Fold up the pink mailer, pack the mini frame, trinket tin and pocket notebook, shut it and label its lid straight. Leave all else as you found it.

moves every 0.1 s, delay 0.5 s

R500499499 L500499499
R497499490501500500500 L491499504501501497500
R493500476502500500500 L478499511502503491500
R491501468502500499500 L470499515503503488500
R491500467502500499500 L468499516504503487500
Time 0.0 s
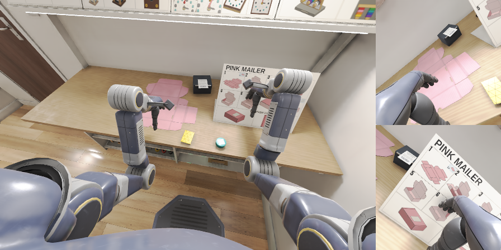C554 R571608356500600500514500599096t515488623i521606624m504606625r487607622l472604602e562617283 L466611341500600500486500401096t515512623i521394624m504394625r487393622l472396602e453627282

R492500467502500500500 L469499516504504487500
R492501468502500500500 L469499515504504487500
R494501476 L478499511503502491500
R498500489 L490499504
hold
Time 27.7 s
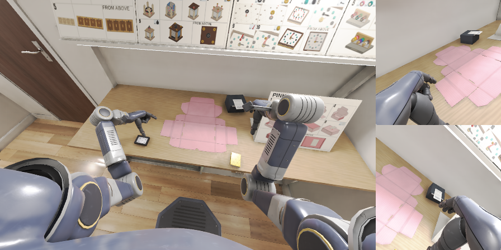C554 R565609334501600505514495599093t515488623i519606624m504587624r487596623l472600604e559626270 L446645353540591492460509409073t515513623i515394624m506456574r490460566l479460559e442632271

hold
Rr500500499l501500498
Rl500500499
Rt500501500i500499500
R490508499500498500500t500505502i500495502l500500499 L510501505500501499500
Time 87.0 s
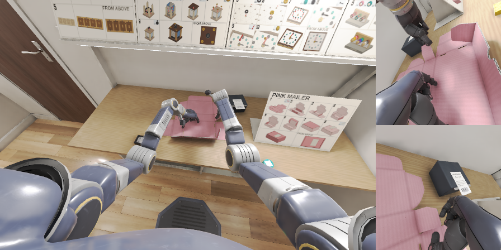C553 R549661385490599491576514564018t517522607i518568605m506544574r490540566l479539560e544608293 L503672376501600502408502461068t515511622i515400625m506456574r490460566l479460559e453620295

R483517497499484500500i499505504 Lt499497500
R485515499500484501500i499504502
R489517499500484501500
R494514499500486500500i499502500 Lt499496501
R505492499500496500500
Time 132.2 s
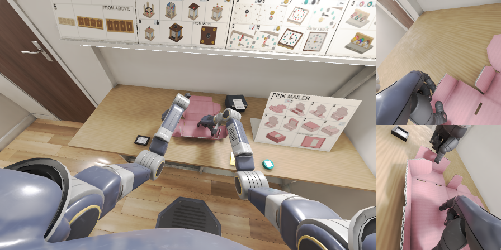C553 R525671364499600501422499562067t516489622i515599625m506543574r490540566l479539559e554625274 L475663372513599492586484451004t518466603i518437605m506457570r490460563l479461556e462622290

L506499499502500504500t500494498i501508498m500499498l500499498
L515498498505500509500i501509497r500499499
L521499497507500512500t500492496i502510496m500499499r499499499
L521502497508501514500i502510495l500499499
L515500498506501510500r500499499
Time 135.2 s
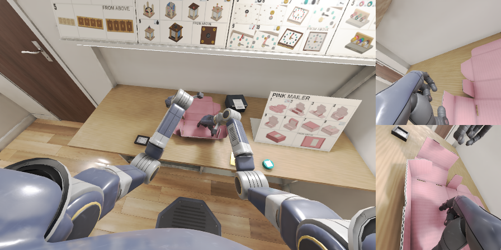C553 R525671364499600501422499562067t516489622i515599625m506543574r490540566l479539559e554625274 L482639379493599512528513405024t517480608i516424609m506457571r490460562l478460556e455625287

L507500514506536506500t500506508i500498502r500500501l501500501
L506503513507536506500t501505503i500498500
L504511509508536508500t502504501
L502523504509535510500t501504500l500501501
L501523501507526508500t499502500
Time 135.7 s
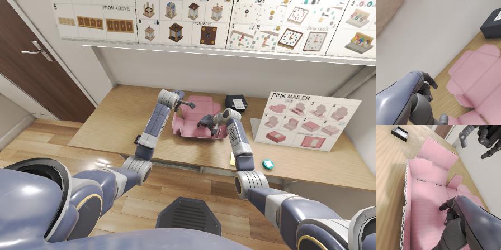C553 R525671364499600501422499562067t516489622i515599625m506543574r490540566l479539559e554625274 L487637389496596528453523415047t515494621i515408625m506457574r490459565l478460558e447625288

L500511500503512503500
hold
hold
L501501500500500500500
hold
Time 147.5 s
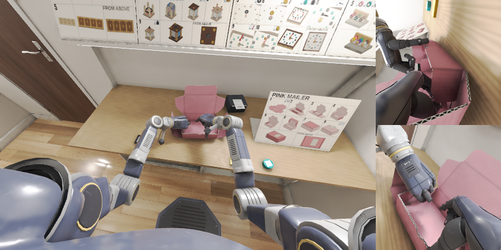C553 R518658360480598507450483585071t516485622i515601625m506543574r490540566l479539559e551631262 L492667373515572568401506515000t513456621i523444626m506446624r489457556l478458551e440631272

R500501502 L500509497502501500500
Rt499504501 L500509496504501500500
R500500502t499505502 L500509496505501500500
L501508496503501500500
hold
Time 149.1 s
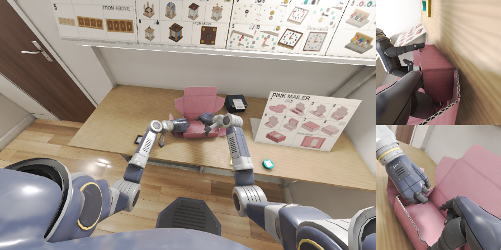C553 R519658361480598507450483585069t515487623i515601625m506543574r490540566l479539559e551630262 L492668373516562577402505517000t513456621i523444626m506446624r489457556l478458551e441633266

hold
R499500501 L501509498498500501500
R499500502 L501510497497500500500
L501510497496501500500
R499500500 L501511498496501500500
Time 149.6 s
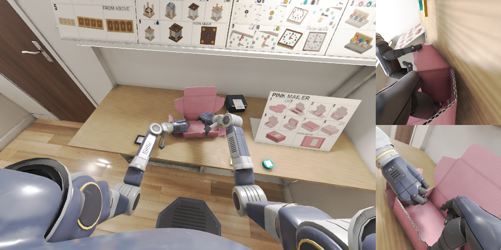C553 R518658362480598508450483585069t515488623i515601625m506543574r490540566l479539559e551630263 L492668373516558580402504517000t513456621i523444626m506446624r489457556l478458551e441633264

R500497493
R501493487
R501495490t499501500
Rt499496499
Rt499495498
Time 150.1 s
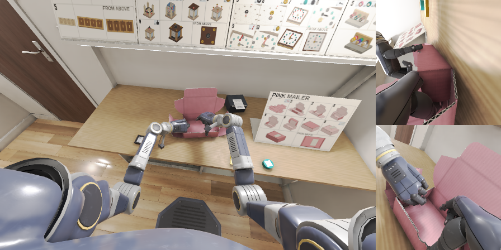C553 R518658362480598508450483585069t515488623i515601625m506543574r490540566l479539559e551630263 L492669373516561577402506516000t513456621i523444626m506446624r489457556l478458551e441633266

Rt500496499
hold
hold
hold
R513483505498497494500
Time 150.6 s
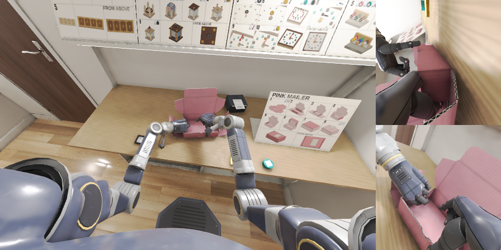C553 R519656358480598508450483585067t515490624i515601625m506543574r490540566l479539559e551631260 L492669373517561577402506516000t513456621i523444626m506446624r489457556l478458551e441633266

R526467510496494489500
R532464511496497488500e502485533
R533469508496504490500
R533475504497517495500
R534481500499528500500
R532486498501533502500
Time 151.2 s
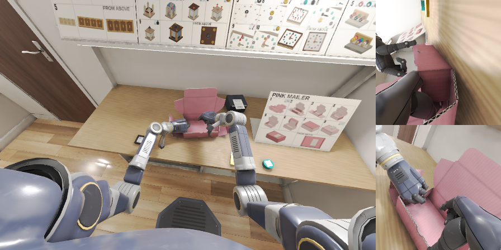C553 R527647361490599504445491583069t515488623i515601625m506543574r490540566l479539559e552628267 L492669373517561577402506516000t513456621i523444626m506446624r489457556l478458551e441633266

R530490498501535503500
R529492499500535505500
R528494500499534506500
R527497503497533508500
R527499507495532512500
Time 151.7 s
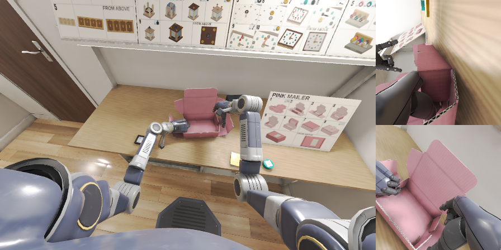C553 R545636362495600504486496599069t515488623i515601625m506543574r490540566l479539559e552627271 L492669373517561577402506516000t513456621i523444626m506446624r489457556l478458551e441633266

R526503509492530515500
R525507510491528516500
R524509511490527518500
R523510513490527520500
R521510514490526520500
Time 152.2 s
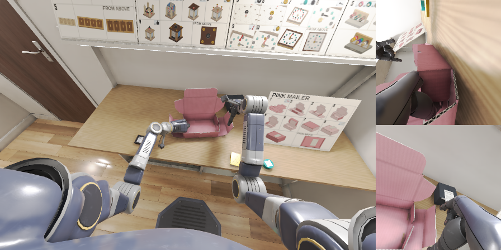C553 R559633364482598505543503590069t515488623i515601625m506543574r490540566l479539559e551626272 L492669373517561577402506516000t513456621i523444626m506446624r489457556l478458551e441633266

R518509512491524519500
R511504507494515511500
R504501502498505503500
hold
hold
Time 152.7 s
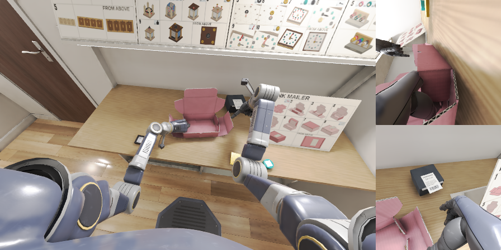C553 R571638370450587505574540554069t515488623i515601625m506543574r490540566l479539559e553616286 L492669372516561577402506516000t513456621i523444626m506446624r489457556l478458551e441633265

hold
R499500500
hold
hold
R499501500
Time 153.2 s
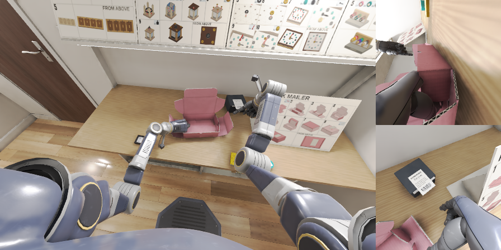C553 R573639372442581508576550541069t515488623i515601625m506543574r490540566l479539559e554613289 L492669372517561577402506516000t513456621i523444626m506446624r489457556l478458551e441633265

hold
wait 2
Rm500500501
Ri502505499m499501512r500499505l501499501
Ri504505499m498512533r499501525l502497513
Ri505504499m498540546r496527550l499509538
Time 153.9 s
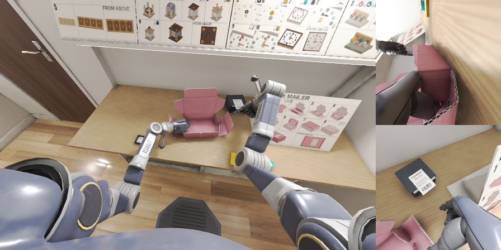C553 R573639372443582508576550542069t515488623i515601625m506543574r490540566l479539559e554613289 L492669372516561577402506516000t513456621i523444626m506446624r489457556l478458551e441633265

Ri504501500m499559535r497558547l493541546
Rm500541516r499557526l492565526
Rm500522501r501533505l492551503
Rm500510499r501516498l500522495
Rr500509498l501507497
R501503500t500508501i500492501m500495500r500498499l502496502
R502511500500501501500t500511501i500489501m500490500r500490499l500497501
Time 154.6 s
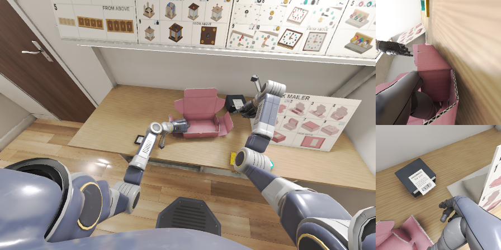C553 R573639372443582508576550542096t515488623i521605624m504597626r487590624l473578610e554613289 L492669372516561577402506516000t513456621i523444626m506446624r489457556l478458551e441633265

R503516500t500515501i500487500m500488500r500489500l500491504
R504517500500501501500t500513500i500489500m500488500r500489500l500489503
R505517500500501501500t500512500i500488500m500488500r500488500l500487502
R504520500500501501500t500513500i500488500m500488500r500489500l500489500
R501524500500501501500t500512500i500488500m500488500r500488500
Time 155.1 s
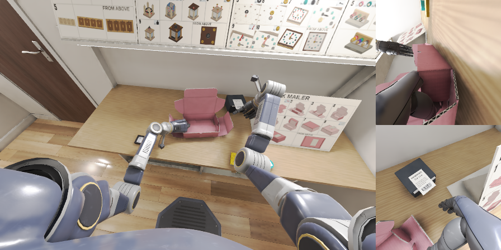C553 R573640372443581508576550542092t515493624i521600625m504601625r488601622l472599605e554614289 L492669372516561577402506516000t513456621i523444626m506446624r489457556l478458551e441633265

R497526500t500510500i500490500m500488500r500488500
R489520500500501501500t500502500i500495500m500495500r500495500l500496500
R478510499499501502500t500502500i500497500m500496500r500496500
R471501498499500503500t500503500i500498500l500497500
R469497499499499504500t501516497i500491499m500495499
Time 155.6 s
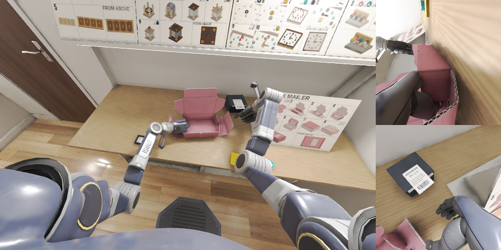C553 R575652372441580509576552540048t515516625i521578625m504580625r488581622l473579609e555616286 L492669372516561577402506516000t513456621i523444626m506446624r489457556l478458551e441633265

R470497499499499504500t503528491i500485496m500492497
R471496499499499505500t500496500i500502500m500501500
R470496498t499483504
R470498499499500500500t498476506
R473500499501501496500t499484503
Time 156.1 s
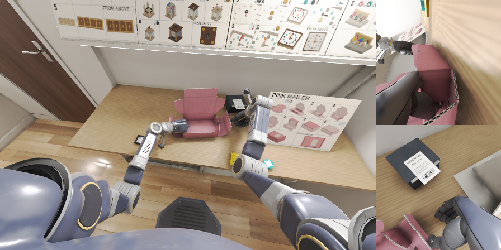C553 R565657372438578508574555539033t515523624i521571625m504572625r488573622l473575609e551618284 L492669372516561577402506516000t513456621i523444626m506446624r489457556l478458551e441633265

R477503498502503491500t500496500
R479508497502506488500t500504499
R480512496503507487500m500502501r499502501
R481516495503507486500t500504499
R482520495503506486500t500502500m500501502r499500502
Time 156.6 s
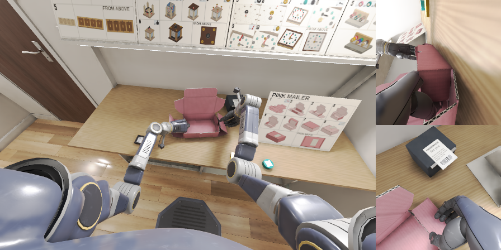C553 R549655371435576507572558539036t515519625i521571625m504571625r488572621l473575609e545619282 L492669372516561577402506516000t513456621i523444626m505446624r489457556l478458551e441633265

R484525495502506487500
R486528495502506488500r499497502
R488531495501506488500m499499503r498496502
R491533495501507489500m499497503
R494526498502507491500t500504500i500496500m499490500r500493499l500495500 L501508498
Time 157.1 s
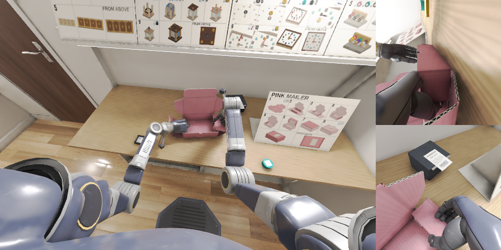C553 R544655372464591522590529532035t515522624i521571625m504573624r488575620l473574609e540623276 L491669373516561577401506516000t513456621i523444626m505446624r489457556l478458551e441633266

R499508499503505494500t501507499i500497500m500498498
R500503497502503496500t501512498i500494499m501498498r501497499l500495500 L501507498499501501500
R500503497502502496500t501511498i500495499m501498499l500497500
R500503498501501497500t500509498i500495499 L502507498
Rt500507498i500496499m500497499l500498500
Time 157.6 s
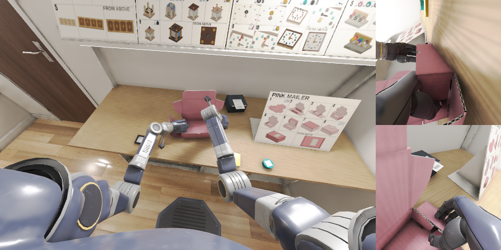C553 R542664370491596528597503522036t515522625i521571625m504575627r486573623l473574609e538624273 L492669372516562577401506516000t514456621i523443626m506446624r489457556l478458551e441633265

Rt500507498i500496499m500497499l500498500
Rt500508498i500496500
Rt500509498i500497500m500497500l500499500
Rt500510497i500497500m500496500l500498500
R503503499498499506500t500511496i500496499m500495499
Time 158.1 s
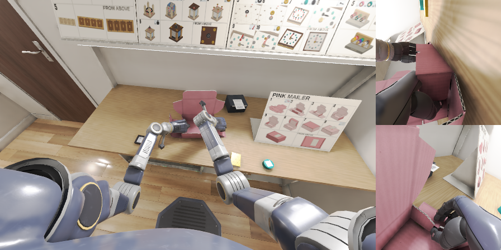C553 R542666369500595531598494518017t516535623i521563624m504571625r488571622l473568609e537624272 L492669372516562577401505516000t514456621i523443626m505446624r489457556l478458551e441633265

R505503499497497511500t500512496i500496499m500494499r500497499l500498500 Lt506467480i496525488m499518490
R505504499497496513500t500513496i500496499l500498500
R505505499497496514500t500514495m500493499
R505505499497496514500t500516494i500497499
R504506499497497513500t500518493i500497499m500492499l500499500
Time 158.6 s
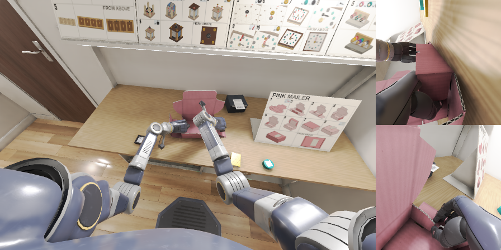C553 R542665369499595531598495519011t517538622i521557624m504570625r488571622l472565609e538624272 L492669372516562577401505516000t514456621i523443626m505446624r489457556l478458551e442633265

R502507499498498509500t500519492
Rt500521491i500498499m500491499
R500508499501502497500
R498508498502504491500t500523490i499498499
R498510498503505490500
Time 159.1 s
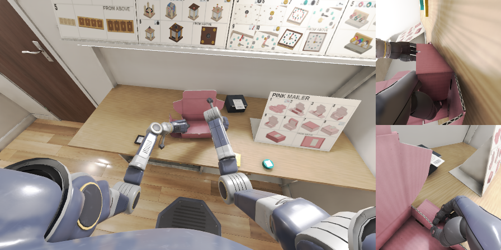C553 R543664369474593525595519526008t518537623i521551622m504569624r488570621l472563609e540625272 L492669373516561577401505516000t514456622i523443626m506446624r489457556l478458551e442633266

R499512498503504490500t501522490i500496499m500490498r500498500l500499500
R499515498501503492500t501522490i500494498m500489498r500498500
R500517498500503495500t501522489i500493497m500489497
R501519499500502497500t501523488i499492497m500488497r500497500
R501520499499501499500t502524488l500499500
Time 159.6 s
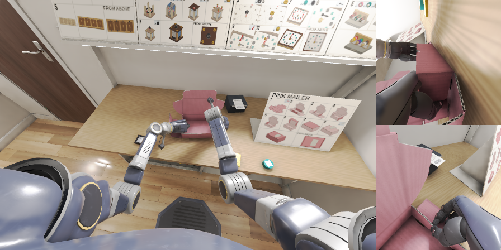C553 R543665369484595527597510523005t518540622i520551622m504570625r488568621l472562609e539625272 L492669373516561577401505516000t514456622i523443626m506446624r489457556l478458551e442633266

Rt502524487i500491496r500497499
R502521498t503525487i500490496r500496499
Rt503526485m500488496
Lt505466480
R502519499t503528484i499489495
